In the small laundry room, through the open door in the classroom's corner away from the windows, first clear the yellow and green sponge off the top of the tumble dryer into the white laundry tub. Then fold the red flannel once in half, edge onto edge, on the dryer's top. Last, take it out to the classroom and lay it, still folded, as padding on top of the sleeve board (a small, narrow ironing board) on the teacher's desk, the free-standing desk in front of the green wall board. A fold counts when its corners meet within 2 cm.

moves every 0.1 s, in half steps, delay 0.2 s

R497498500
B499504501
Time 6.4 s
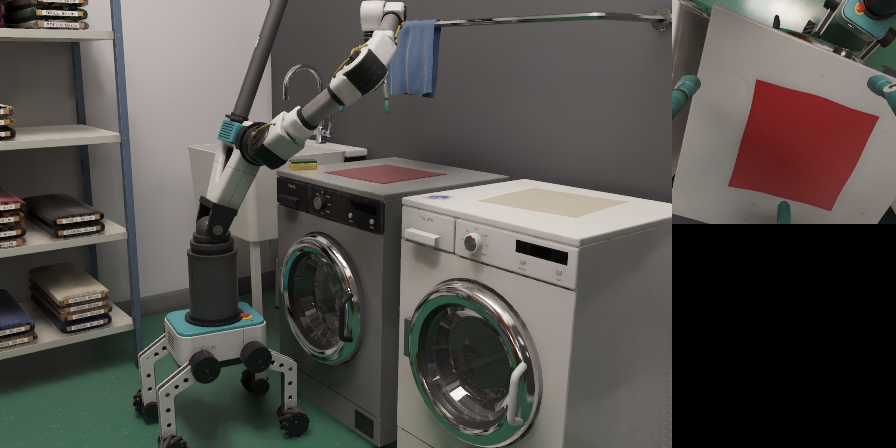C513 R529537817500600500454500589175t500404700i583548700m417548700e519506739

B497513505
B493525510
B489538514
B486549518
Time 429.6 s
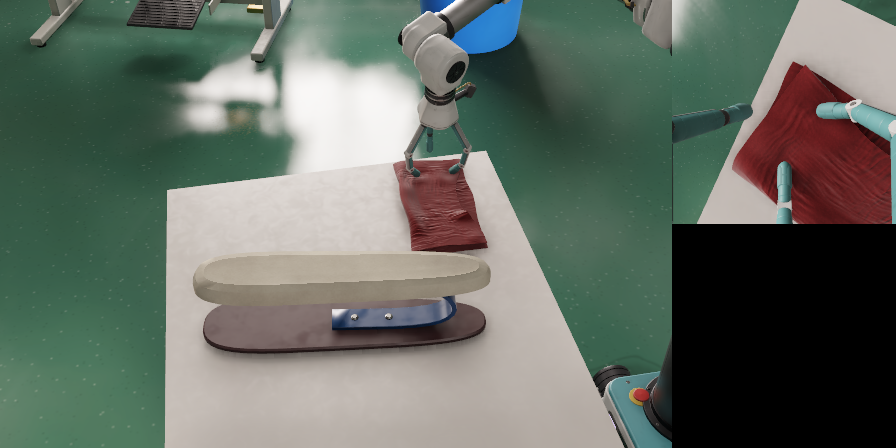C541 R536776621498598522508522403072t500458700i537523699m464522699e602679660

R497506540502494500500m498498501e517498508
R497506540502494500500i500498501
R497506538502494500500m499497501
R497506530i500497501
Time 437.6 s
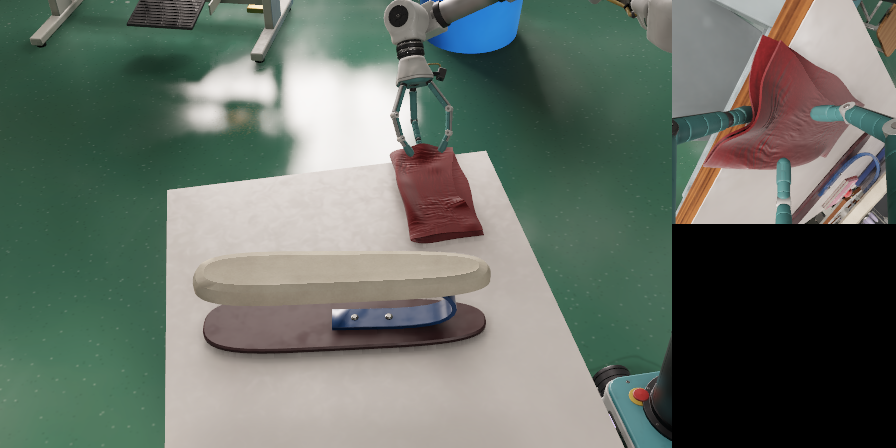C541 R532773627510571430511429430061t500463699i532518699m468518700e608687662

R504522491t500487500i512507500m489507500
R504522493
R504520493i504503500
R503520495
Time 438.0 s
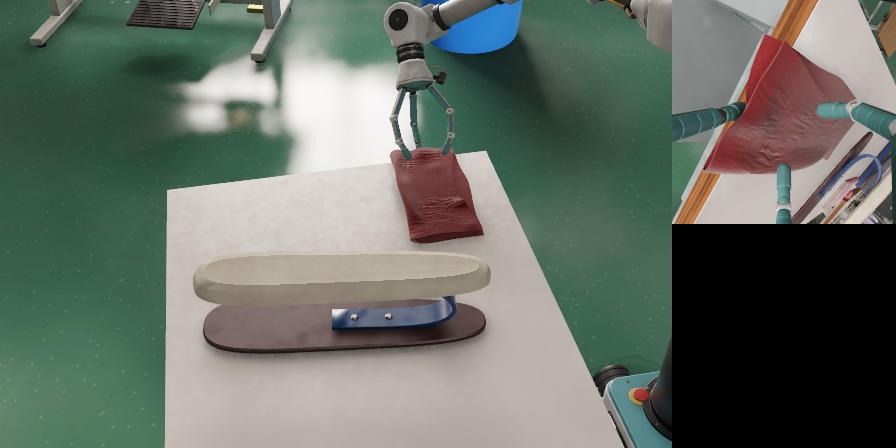C541 R532776627510571430511429430080t500453699i540523699m460523700e607688662

R503520495m499500500
R503520495
R501518496
R503516497
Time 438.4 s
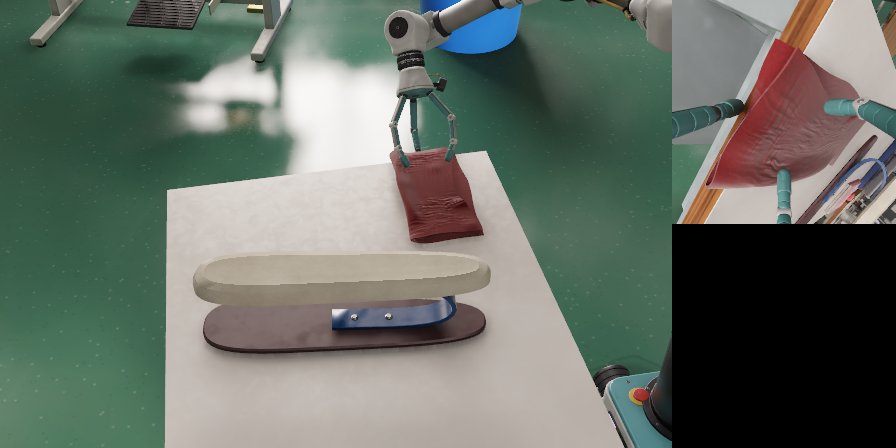C541 R532780626510571430511429430089t500449699i544526699m456526699e606689661

hold
hold
R503500497
Ri501498500
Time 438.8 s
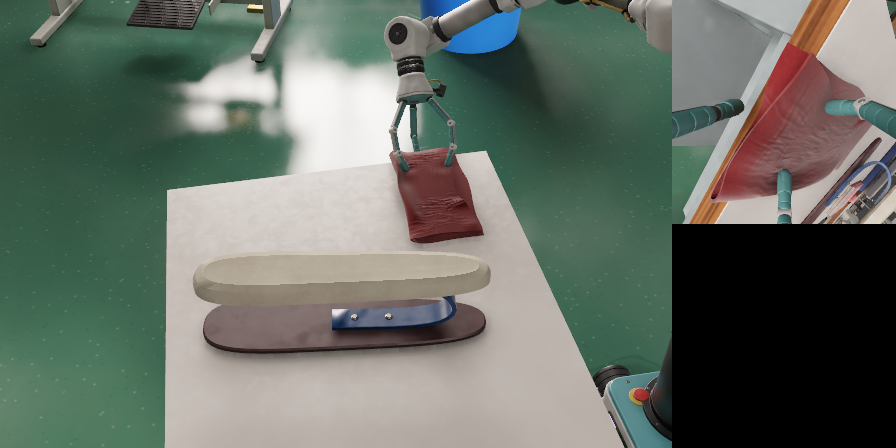C541 R532783626510571430510429430090t500449699i544527699m456527699e605691661

R503500497
Ri500497500
R502500499m499498500
R501502502
R502502509
R501502513i500496501m499497501
R500500516
R500500516i500494500m500495500
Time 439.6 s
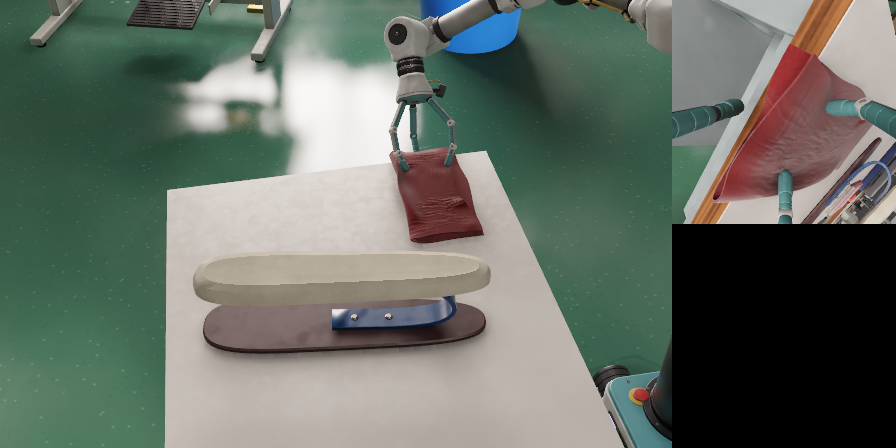C541 R532783626510570430511429430091t500449699i545528699m456528699e605691660

R501500513m501494500
Ri499493500
Rm501494500
hold
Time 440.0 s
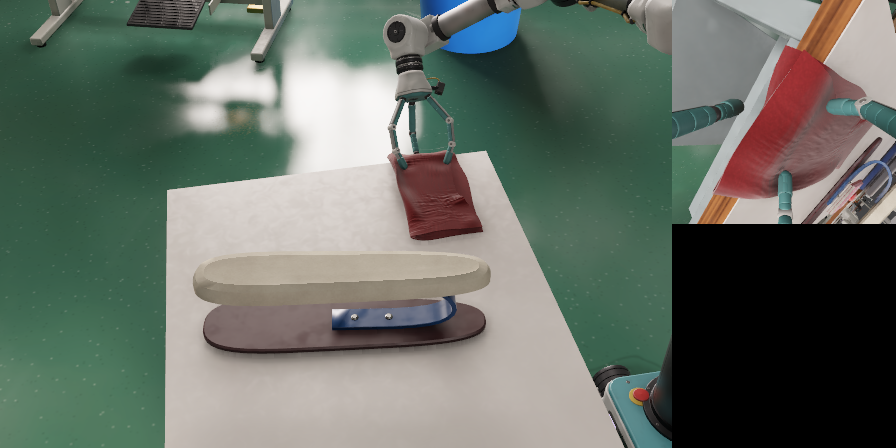C541 R532783629510570430511429430092t500449699i546528700m454528700e604692660

Ri498493500m502494500
hold
Rm502493499
R504496501i498493499
R504488501e496494499
R505486495m502494500e502490500
R506486485
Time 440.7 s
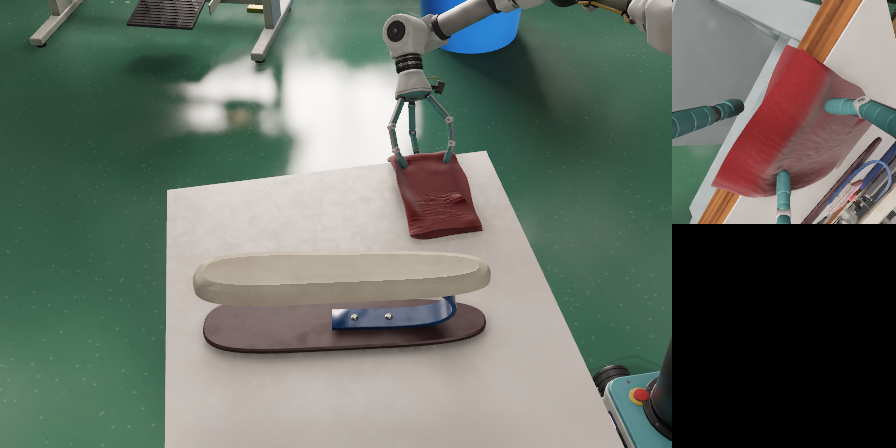C541 R532782629510570430511429430090t500449699i545525699m455525699e604692660

R506490477m502498500
R506492473i499500500m501500500
R505494479m501502500
Ri499502501m500503501
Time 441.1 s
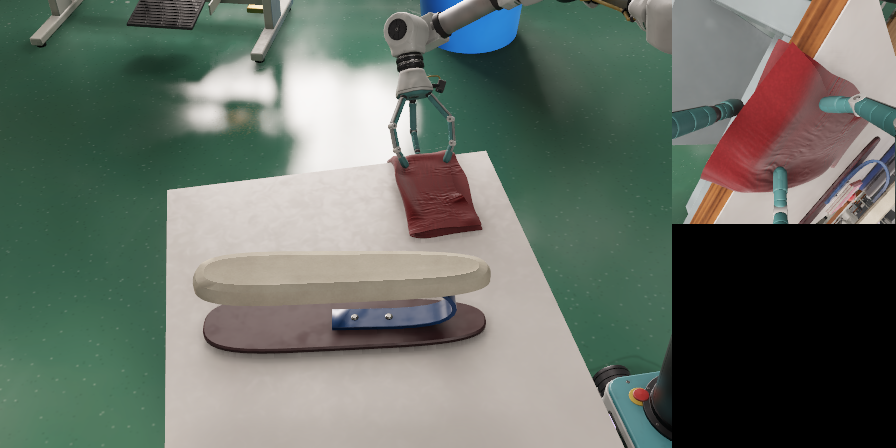C541 R532781627510571430511429430085t500449699i544520699m457521699e605690661

Ri501504501m499504501
R503496497i501504500m499503500
hold
hold
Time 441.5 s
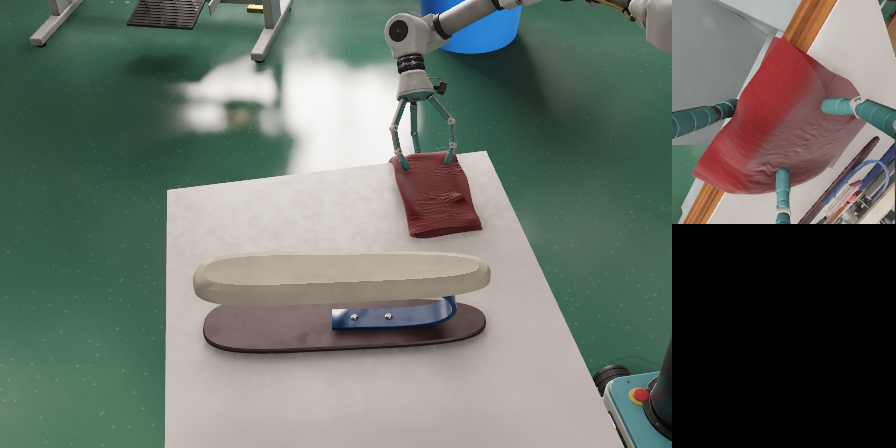C541 R532781625510571430511429430088t500449699i544524700m456525700e606689661

R504500493t500497500i503502500m497502500
R504502491t500493500i506504500m493504500
R504502491
hold
hold
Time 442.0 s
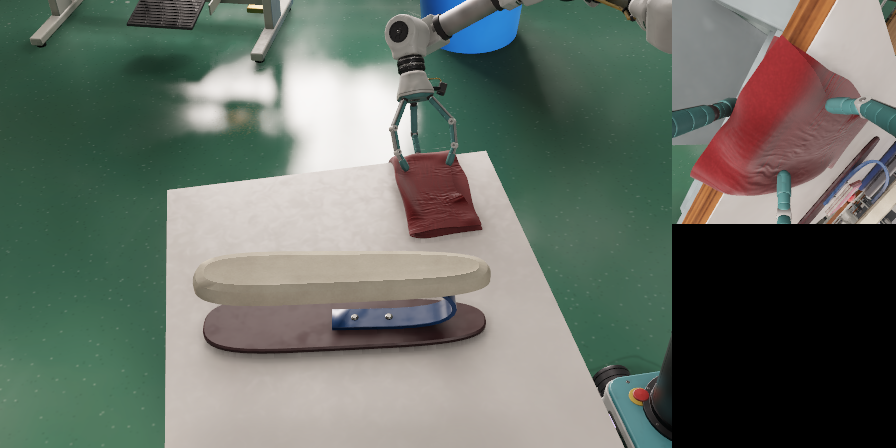C541 R532781624510571430511429430097t500445699i547527699m453527700e606689661

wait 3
R502492500t500506500i495497500m505497500
R501488502t500511500i490494500m510494500
R501484504t500512500i489494500m510494500
R501484504t500499500i489494500m510494500
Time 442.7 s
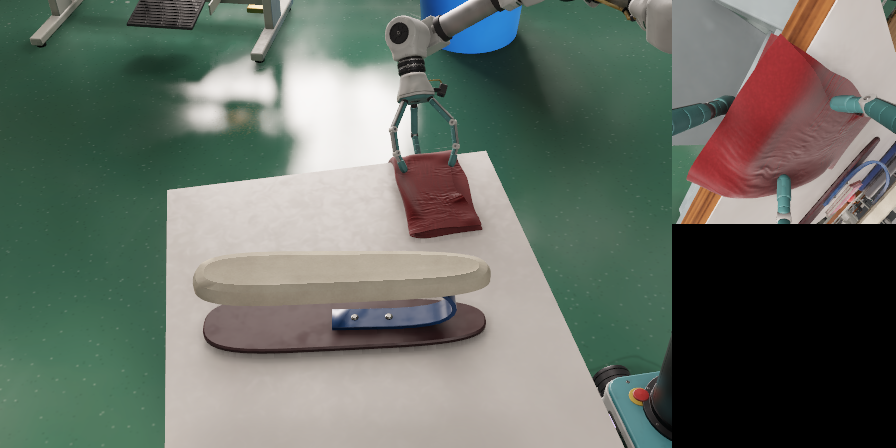C541 R533781624510571430511429430100t500444699i549528699m450529699e606689661

R501484504t500501500i499499500m502499500
R501484504t500508499i494496499m507496499
R503484507t500512499i492495499m509495499
R503484505t500501500i499500500m501499500
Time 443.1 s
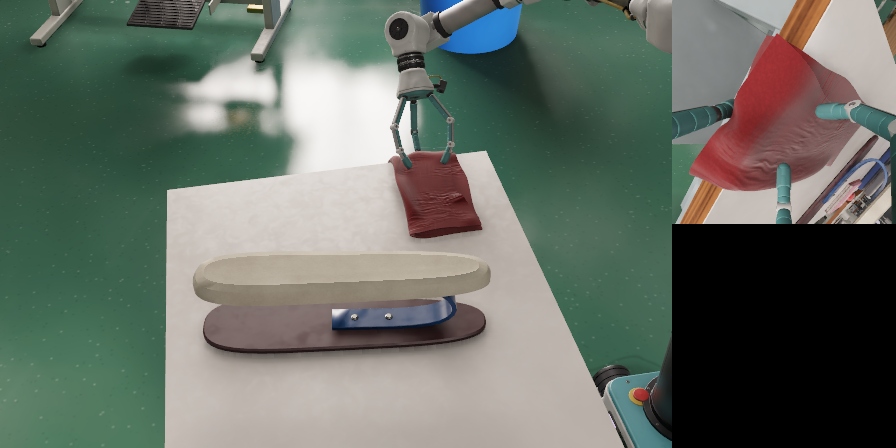C541 R532779625510571430511429430078t500449700i537521699m462522699e606689661

R501484504t500501501i500500501m501500501
R501484504t500508499i491495499m509495499
R501484506t500511499i488493498m512493498
R503484507t500501500i502501500m498501500
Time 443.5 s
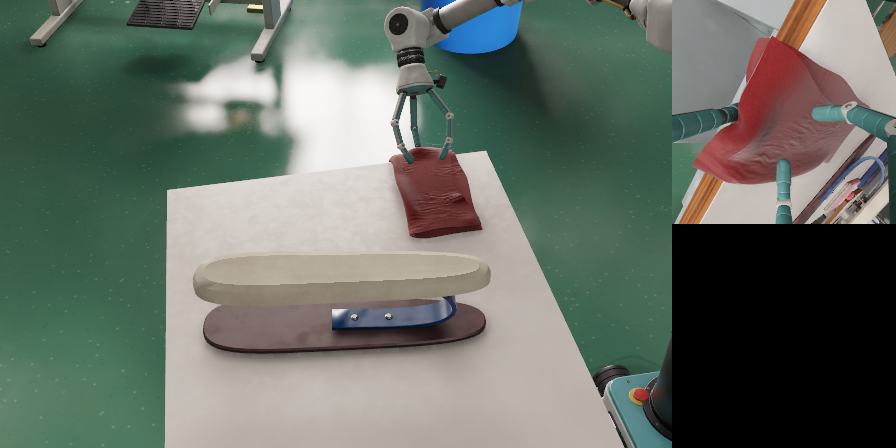C541 R532777626510571430511429430068t500456699i533519699m467519699e607688662

R503484505t500499501
R501486504i507504502
R501490502
hold
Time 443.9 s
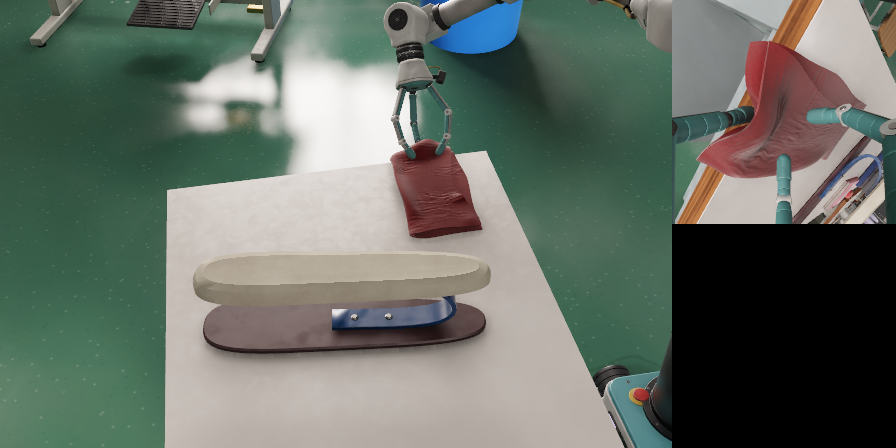C541 R532775628510571430511429430058t500462699i530517699m470517699e607688662

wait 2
R504496499t500501500i499499500
R504496501t500505500i495497500m504498501
hold
R501498502t500505500i495497500m504498500
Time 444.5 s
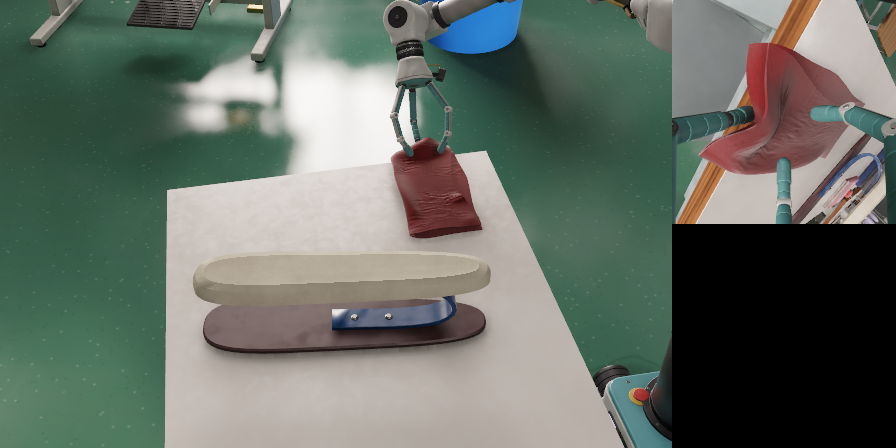C541 R532774628510571430511429430060t500463699i531518700m468518699e607688662

Rt500505500i495497500m505497500
R502498500t500505500i495497500m505497500
R502498500t500505500i495497500m505497500
R501498502t500505500i495497500m505497500
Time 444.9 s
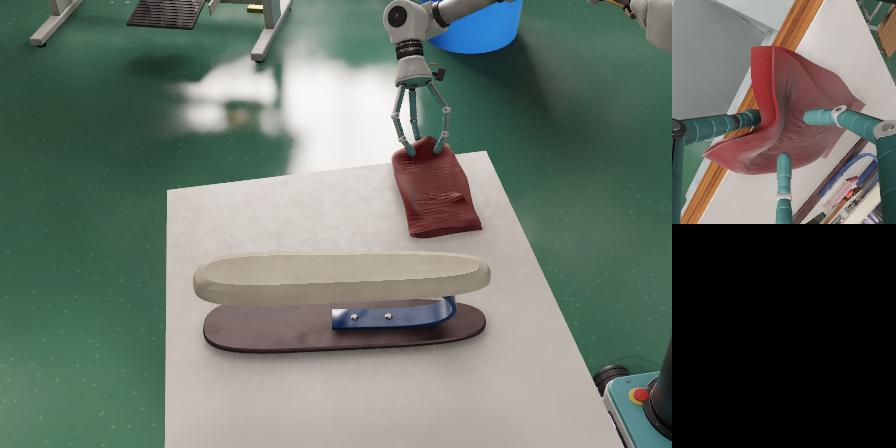C541 R532774629510571430510429430045t500471699i524514700m475515700e607688662

Rt500505500i495497500m505497500
R501498502t500505500i495497500m505497500
Rt500505500i495497500m505497500
Rt500505500i495497500m505497500
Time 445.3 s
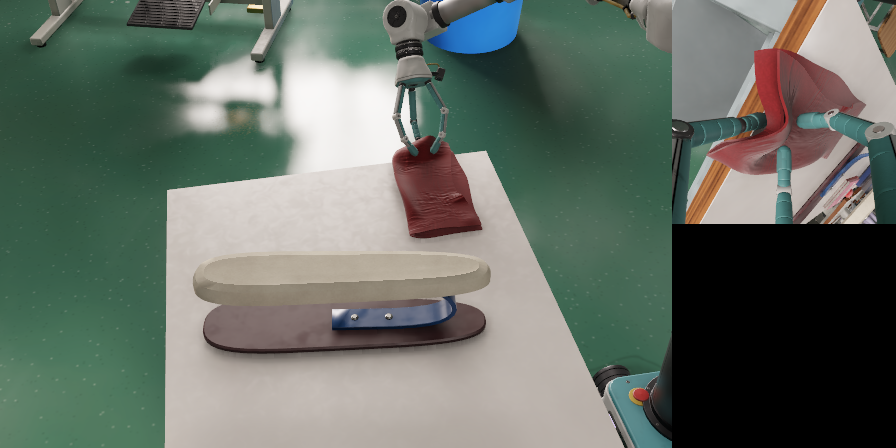C541 R532775630510571430511429430030t500477699i518510700m481511700e607688662

R502498500t500505500i495497500m505497500
Rt500505500i495497500m505497500
R503498503t500505500i495497500m505497500
Rt500505500i495497500m505497500
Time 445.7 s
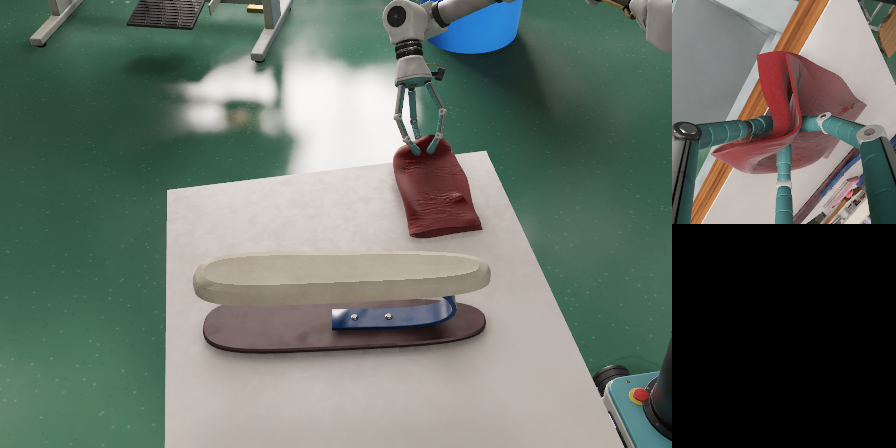C541 R531775630510571430511429430016t500484700i511506700m488507700e606688661

Rt500506500i494497500m505497500
Rt500506499i494496499m506496499
Rt500508499i493495499m507496499
Rt500503499i493495499m507495499
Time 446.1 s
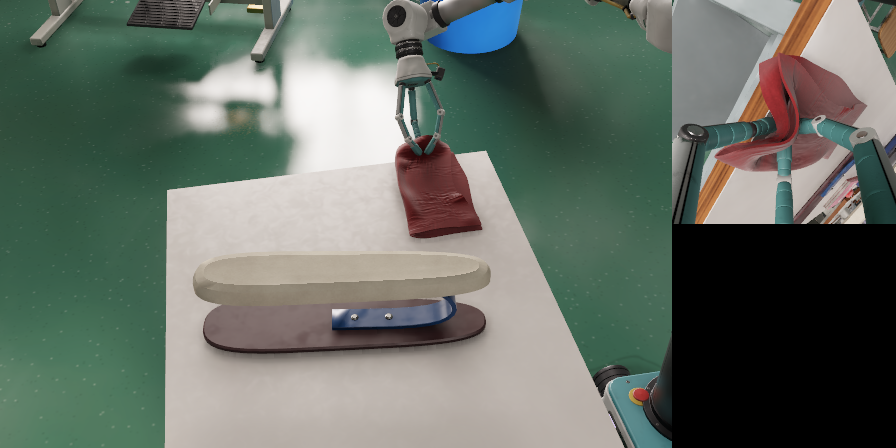C541 R532775631510571430511429430009t500487701i508505701m491506701e606688661

R502496499i496497498m503497498
Rt500510497i490493495m509493496
Rt500515495i486490492m514491493
Rt500518494i482487491m518488492
Rm517488492
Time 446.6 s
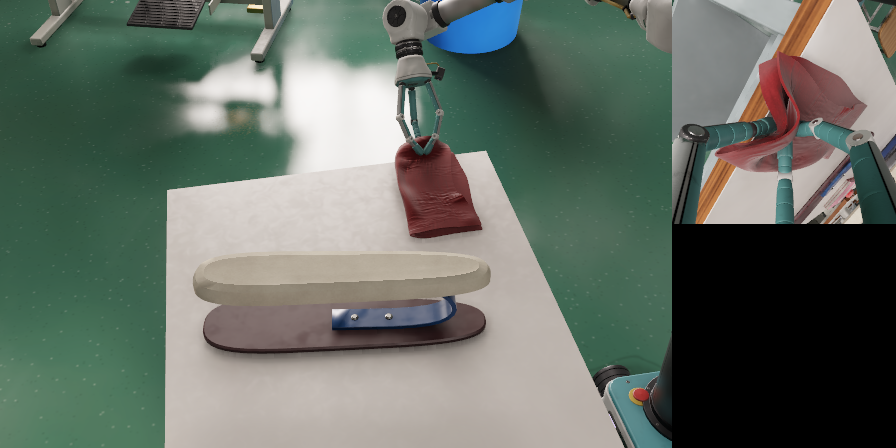C541 R532775631510571430511429430004t500488701i503505700m495505700e606688661

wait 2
R504478493506500501500t500516494i484488492m516489492
R504456484510500502500t500515495i485488493m515489493
R504430474518500504500m515490493
R506414466521498505500i486488493
R504402458525496508500i486489493m514490493
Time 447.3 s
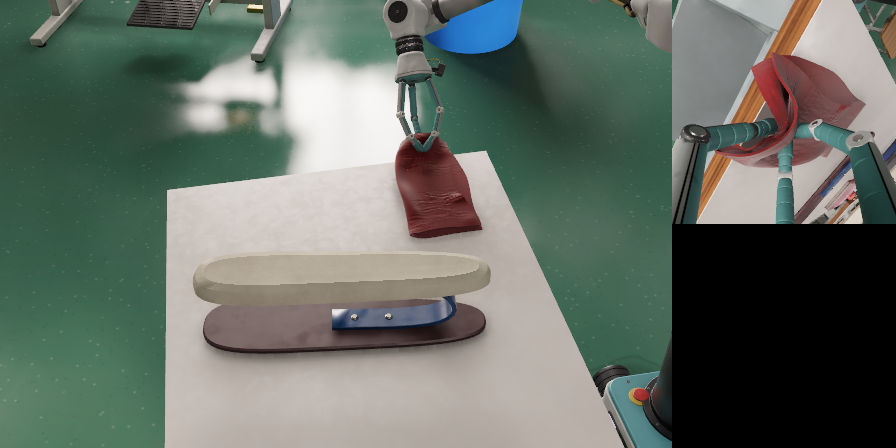C541 R532771630510573433511432428003t500489700i503505700m495504700e608687662

R503398453527494508500t500514495
R500394447528492511500
R500394440528490513500
R499394436527488515500m514491494
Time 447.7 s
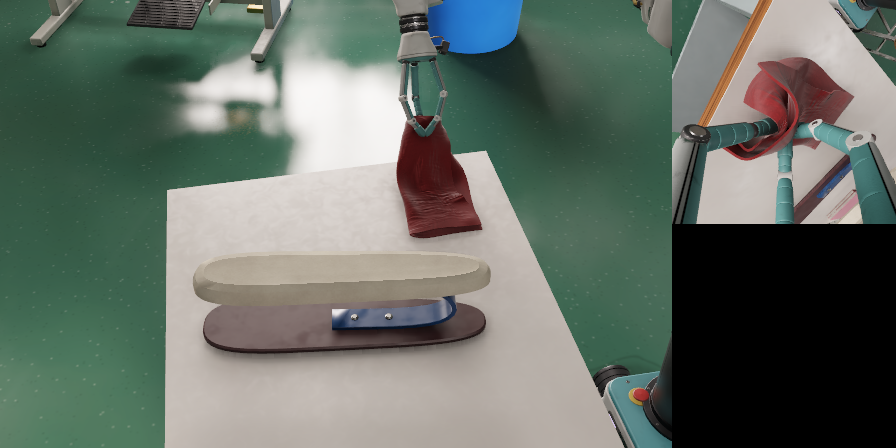C541 R532756624507583444515444419003t500488700i503505700m495504700e615682665

R497394434527486517500i487489494
R493396433527484517500
R488398431524482518500
R482402430523480518500
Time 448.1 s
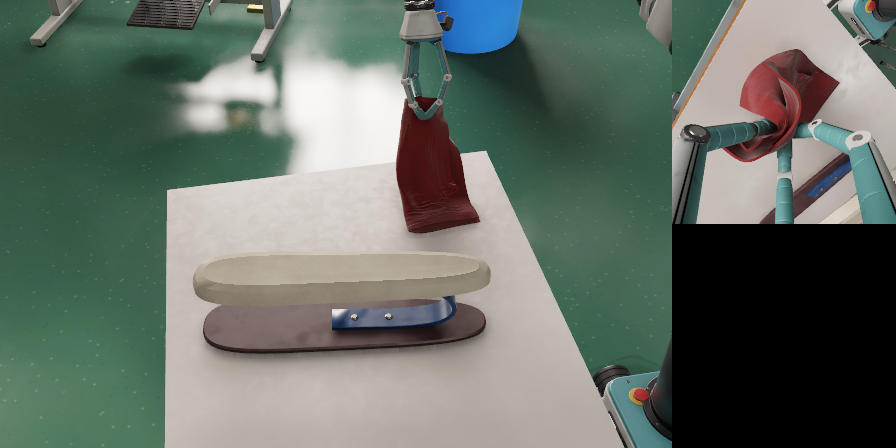C541 R531739614503591459526460412003t500488701i502504700m495504700e616679665

R476404428521478517500
R470408429519476517500
R466410428516474518500
R463412430516472518500
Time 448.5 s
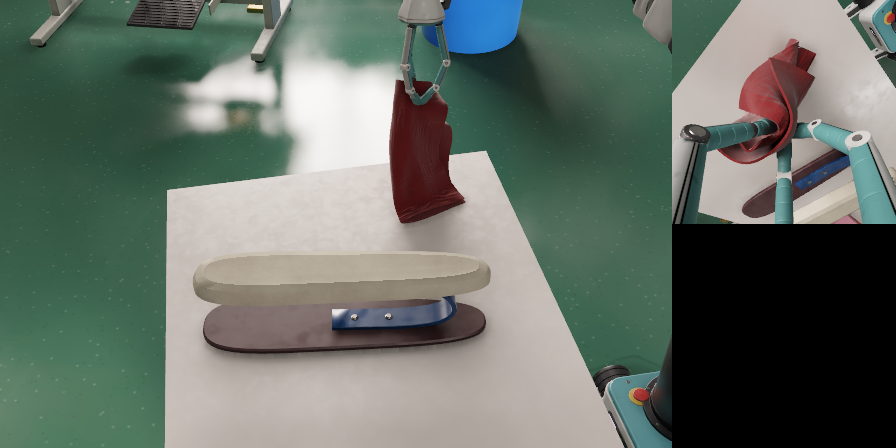C541 R526723603497596472539475411003t500488701i502504700m495503700e608674662

R463412430516470518500e447432456
R461412429516470518500
R459412429516472518500
R458416426516472518500
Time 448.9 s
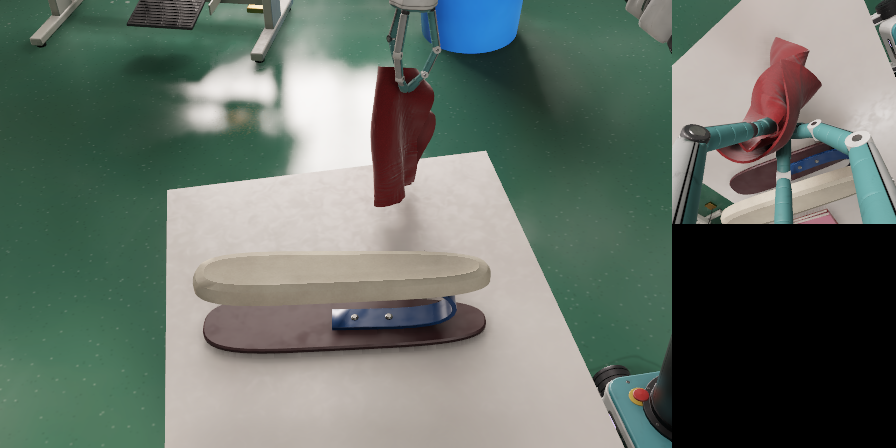C541 R519709592491598480556489418003t500488701i502504700m494503700e597666655

R454420425516472518500
R448426426516472518500
R446430425516472518500
R442434424514472518500
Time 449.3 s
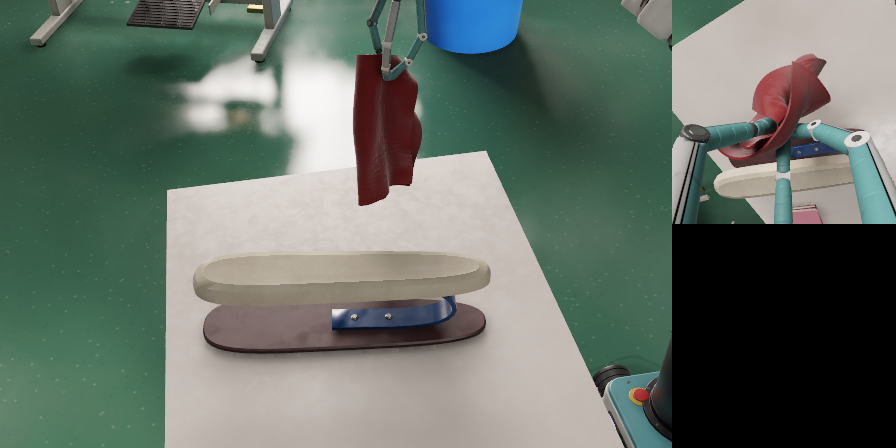C541 R510695581484598488569502428003t500488701i501504700m493503700e587654646

R440436424514472518500
R438438424516472518500e459454420
R438438424516472518500e463450415
R440438424516472518500e465456414
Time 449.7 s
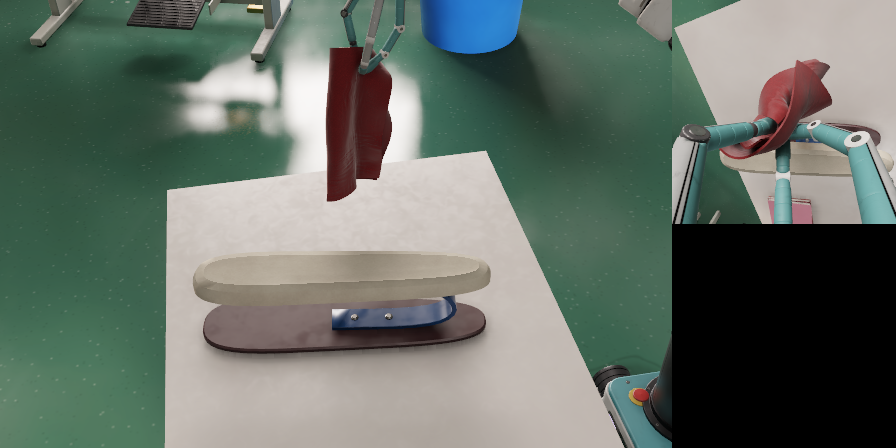C541 R499684569476597493579515441003t500488701i501504700m493503700e578646633

R440438424516474518500
R440446424514474518500
R440454422514476518500
R444466425513478515500
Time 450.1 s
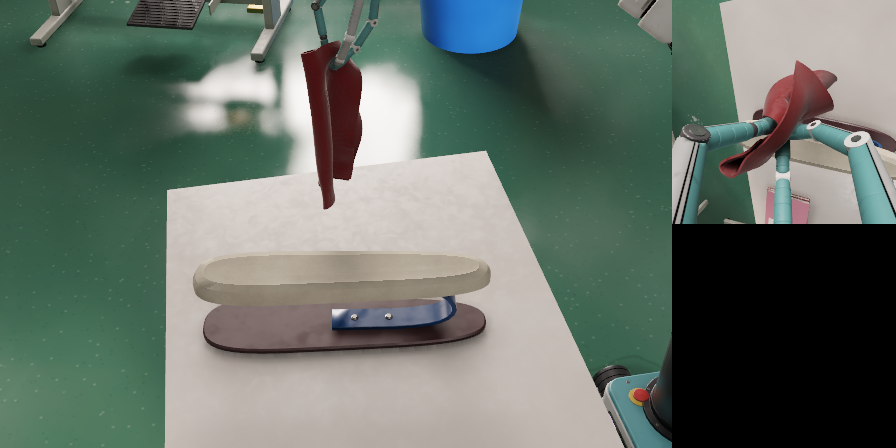C541 R488674556468595498586528457003t500488701i500504699m493503700e572638617

R447476430511480515500
R449484430509482513500
R450490433507484512500
R451494431507484512500
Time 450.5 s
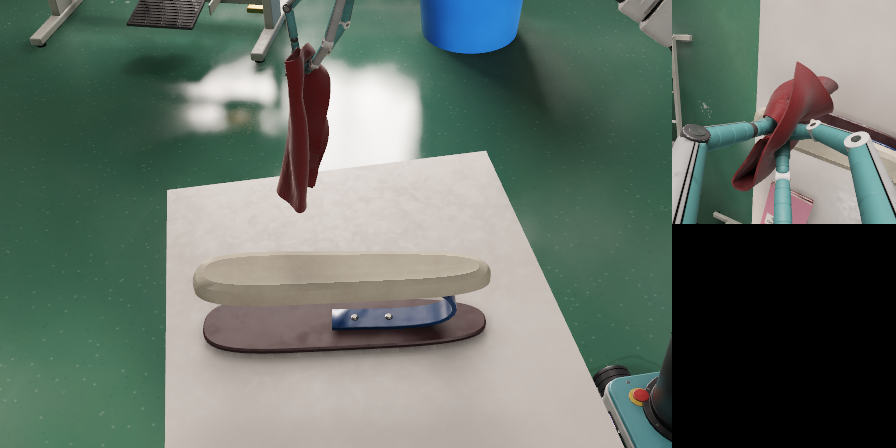C541 R477668544461592500588537471003t500488701i500504699m493503700e567634602

R451496431507484512500
R451496431509484513500
R451496431509484513500
R451498429507484512500
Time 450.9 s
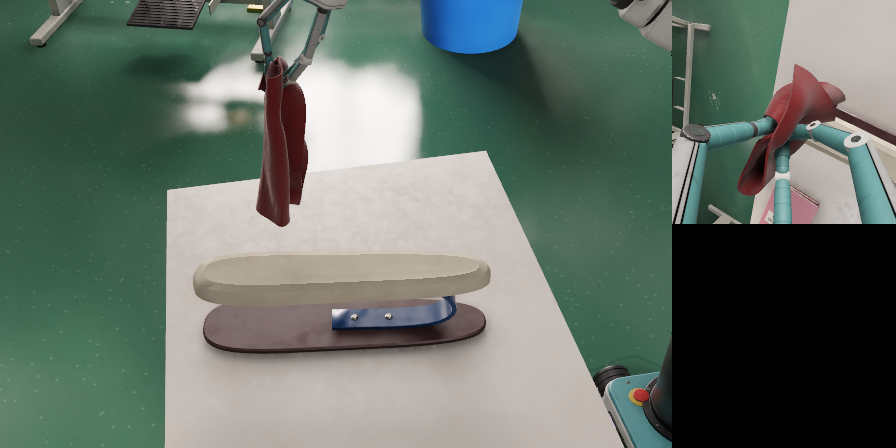C541 R467668533456590500588544481003t500488701i500504699m492503700e563634589

R451498431507484512500
R453496431507484512500
R452496433508484510500
R459496439508486510500
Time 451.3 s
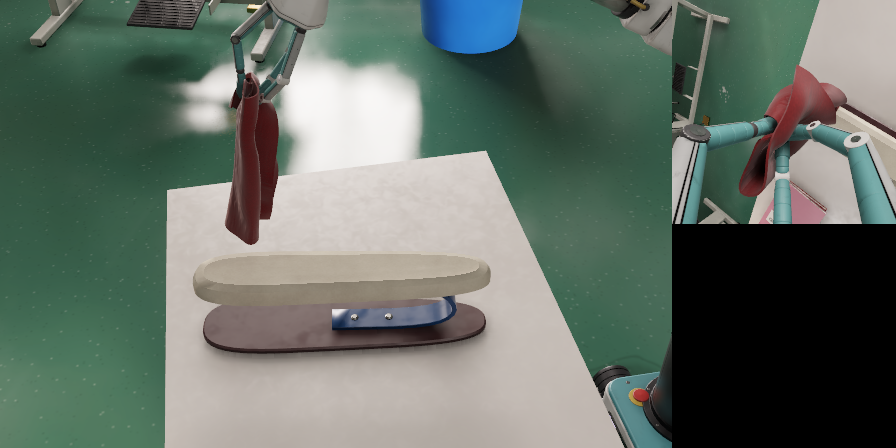C541 R458667521450587499587549492003t500488701i500504699m492502700e561635574

R466496451506490510500
R481498469504494507500
hold
hold
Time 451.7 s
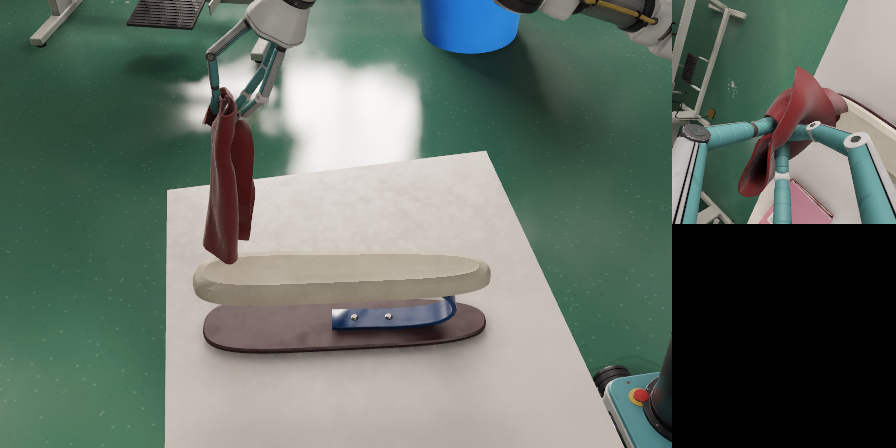C541 R450667511447585499585553500003t500488701i500504699m492502700e562639554

hold
hold
hold
hold
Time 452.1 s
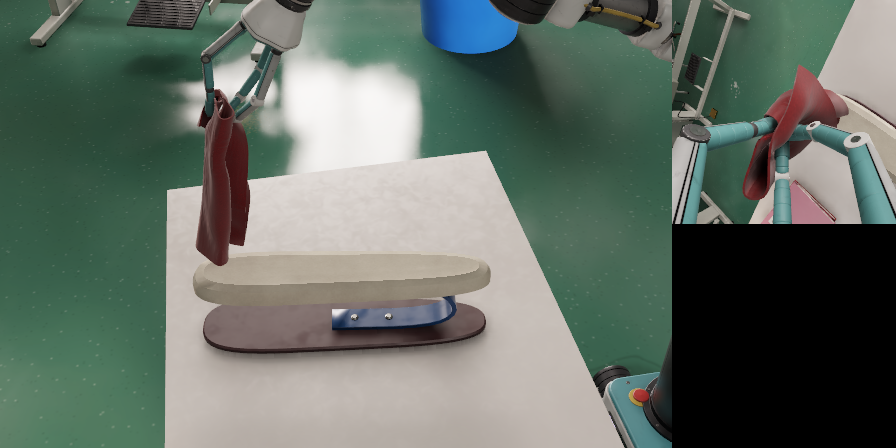C541 R449667510446584499584554501003t500488701i499504699m492502700e563640548

hold
hold
hold
hold
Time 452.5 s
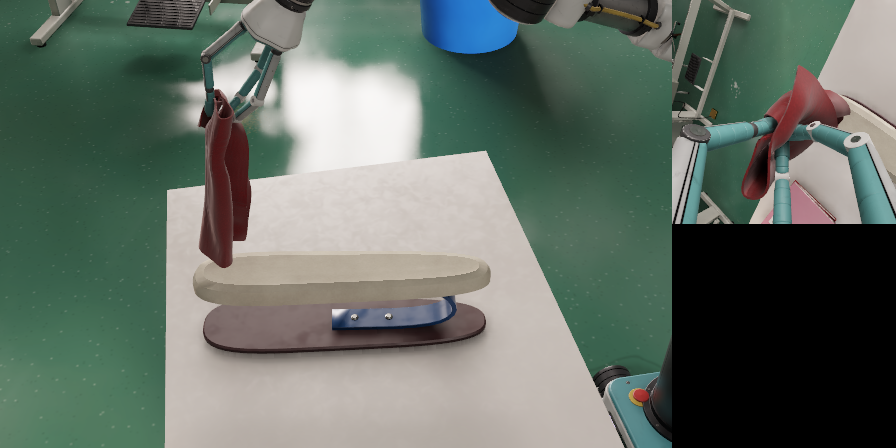C541 R449667510446584499584554501003t500488701i499504699m492502700e562640548

hold
hold
hold
hold
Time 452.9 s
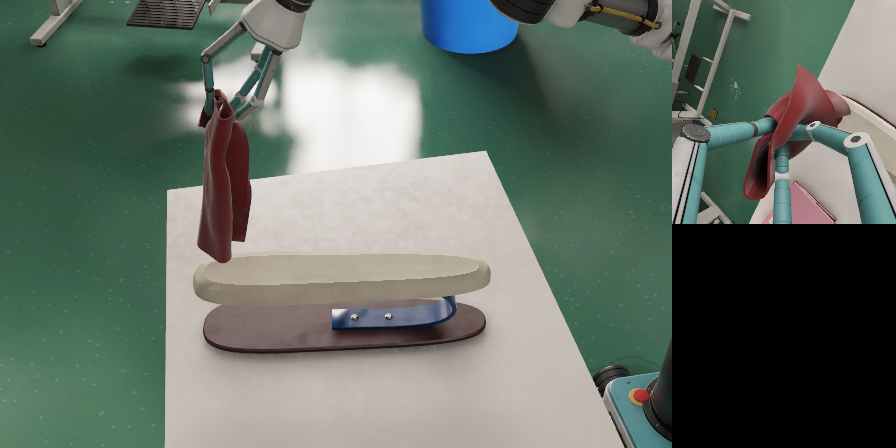C541 R449667510446584499584554501003t500488701i499504699m492502700e563640548

hold
hold
hold
hold
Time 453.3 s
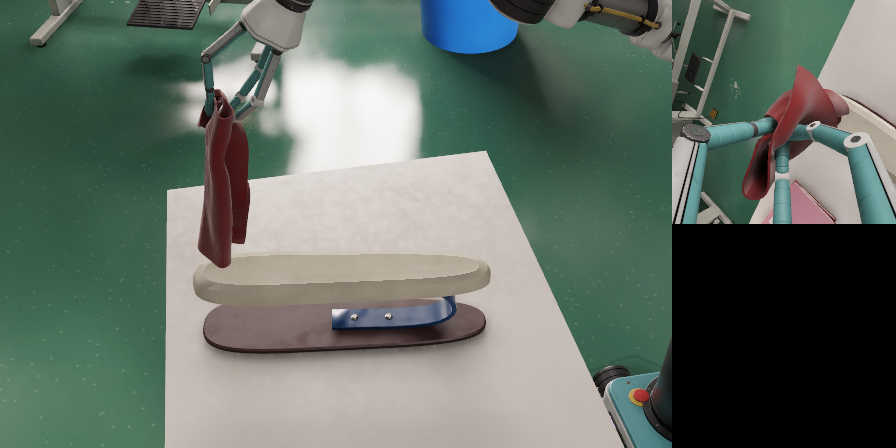C541 R449667510446584499584554501003t500488701i499504699m492502700e563640548

hold
hold
hold
hold
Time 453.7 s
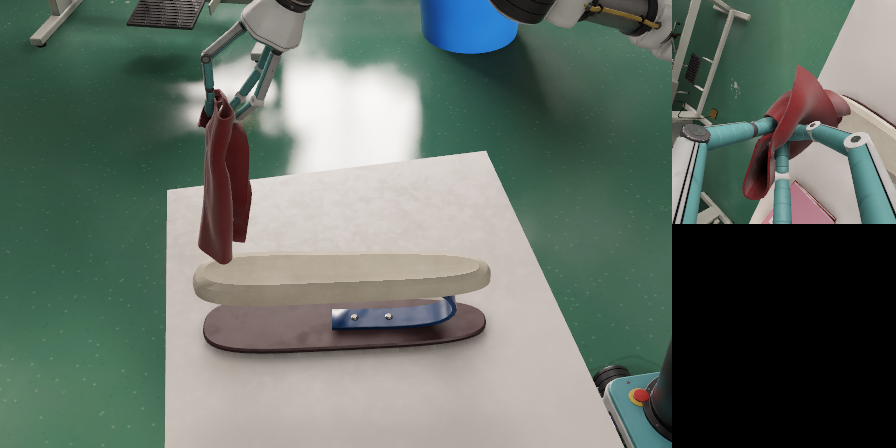C541 R449667510446584499584554501003t500488701i499504699m492502700e563640548

hold
hold
hold
hold
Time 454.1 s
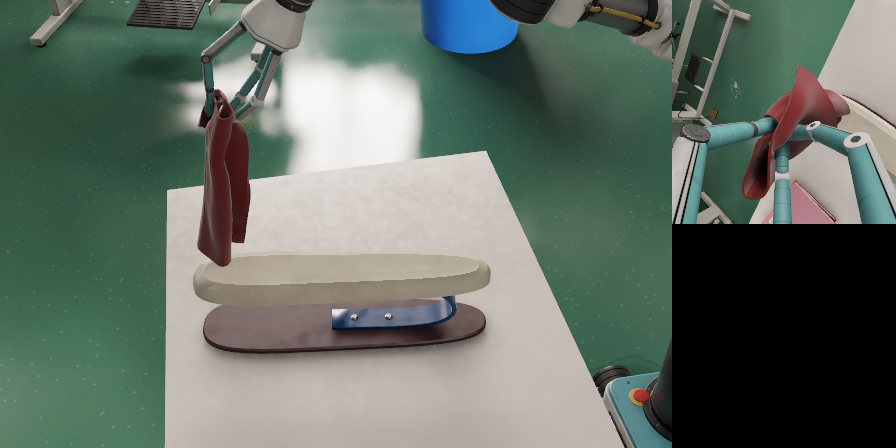C541 R449667510446584499584554501003t500488701i499504699m492502700e563640548

hold
hold
hold
hold
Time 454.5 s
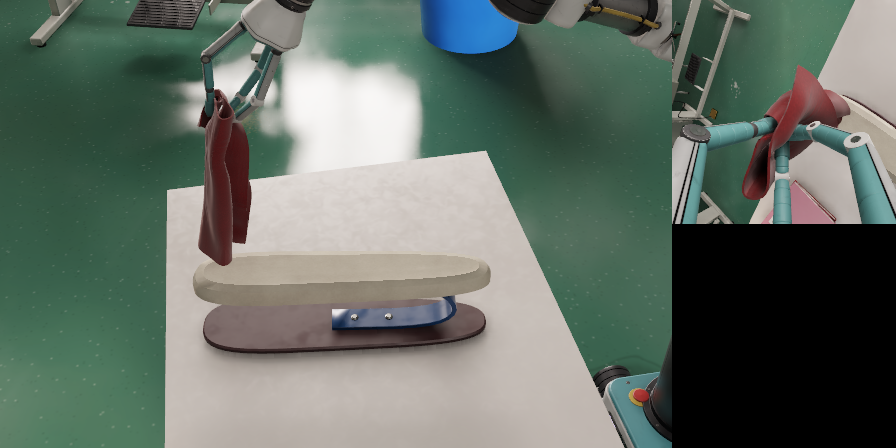C541 R449667510446584499584554501003t500488701i499504699m492502700e563640548

hold
hold
hold
hold
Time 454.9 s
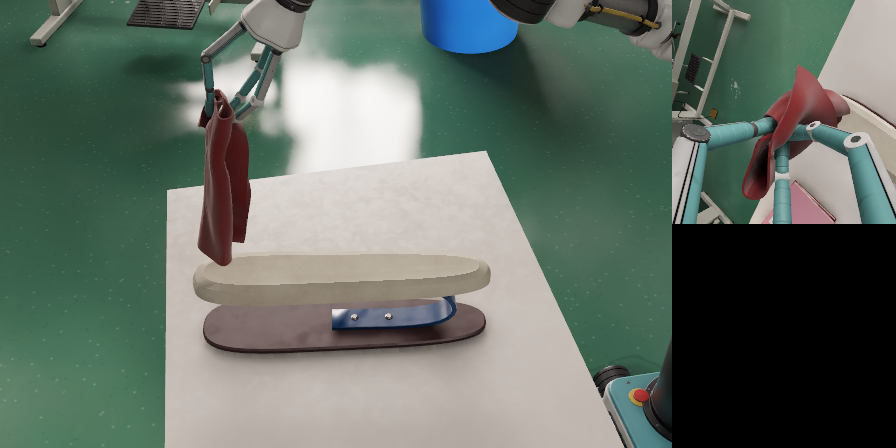C541 R449667510446584499584554501003t500488701i499504699m492502700e563640548

R525498500501500494500
R545496500501500488500
R568494500501500480500
R583492503500500473500
R594494502501500469500
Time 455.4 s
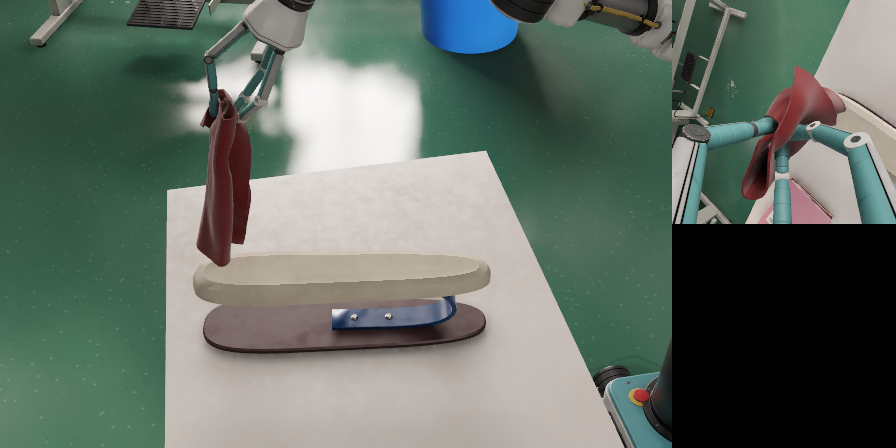C541 R451667510448586499586552501003t500488701i499504699m492502700e563639549

R597494500501500469500
R598496501502500467500
R598494503500500467500
R598496501500500467500
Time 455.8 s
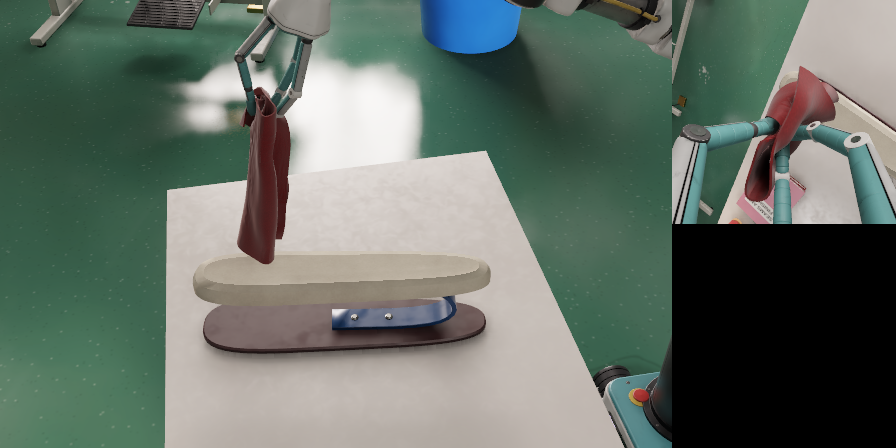C541 R466667511462593500593538501004t500488701i500504699m492502701e563636554

R597496500500500467500
R597496500502500467500
R594496502502500467500
R595496500502498467500
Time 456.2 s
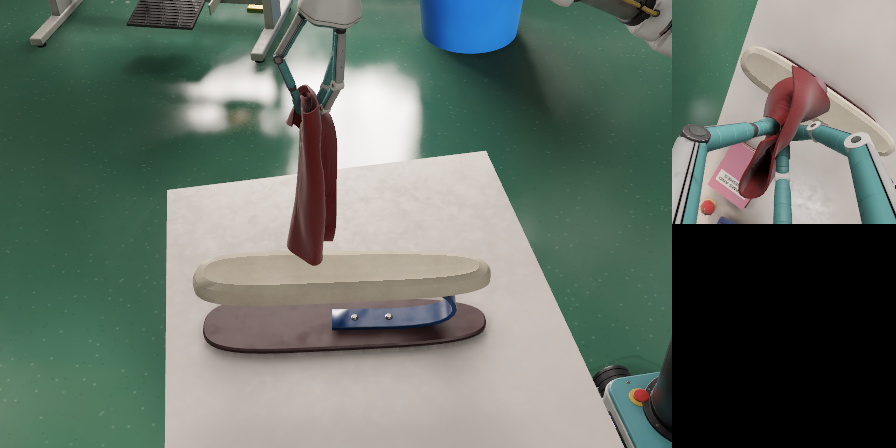C541 R483667511480598499598520501004t500489700i500505699m492503701e563634559

R590496501502500467500e505490514
R580498501501500471500e509482514
R564496501501500478500e512478511
R541498500499500485500e507490506
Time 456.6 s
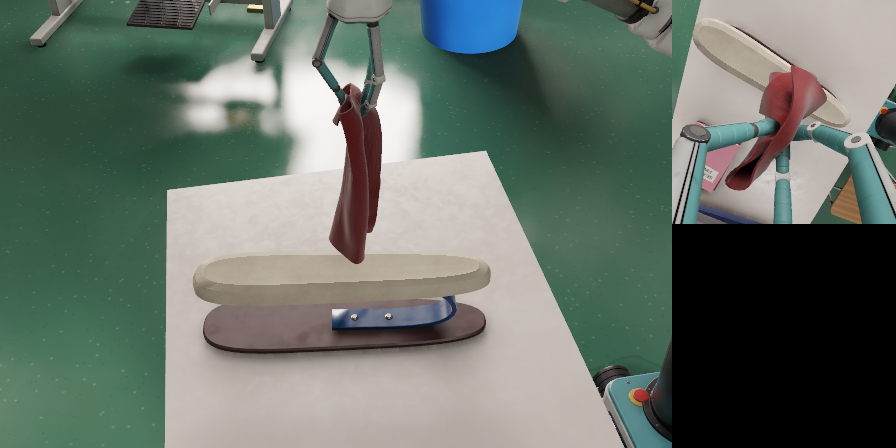C541 R499666511498600500600502502004t500489700i500505700m492503701e563633562

hold
R508500500
hold
hold
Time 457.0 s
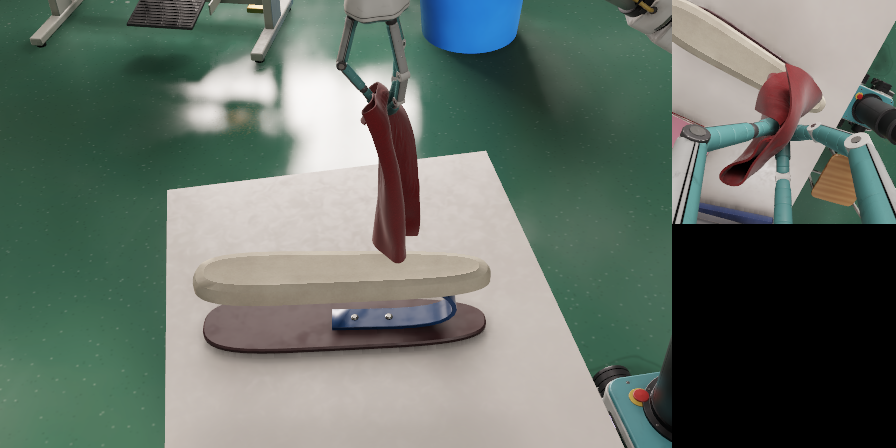C541 R508666511508600500600492502004t500489700i500505700m492503701e565630565

hold
R486498497501496506500
R468498496501494513500
R445498497501488521500
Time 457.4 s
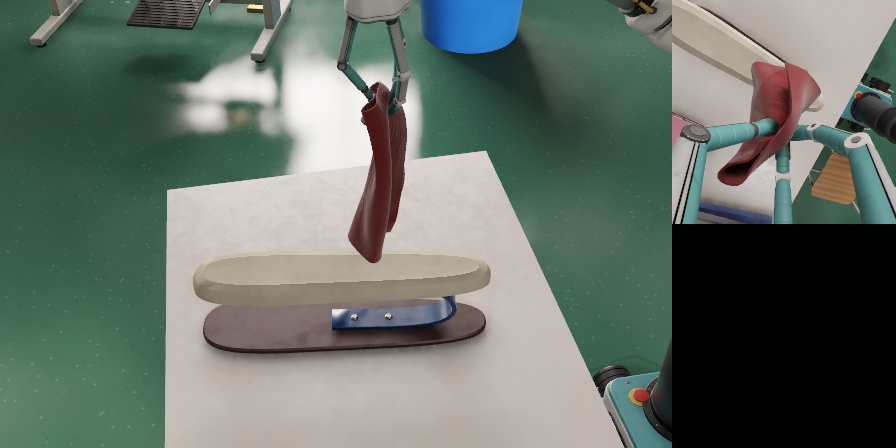C541 R508666511509600500600491502004t500489700i500505700m492503701e565630565

R431500496502486527500
R422500498503484532500
R418502497502484533500
R417502497502482533500
